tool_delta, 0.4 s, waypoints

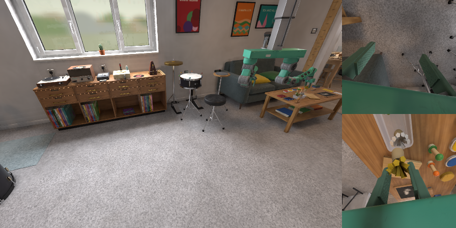R 1915 737 1935, 23 97 7, -28 0 96, 38. L 1180 749 2084, 0 100 0, -100 0 2, 104. Base. Camera 899, -1 51 86, 100 2 0

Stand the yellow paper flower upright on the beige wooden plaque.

R404485543500499500496 L500500500500500500500 B500500500
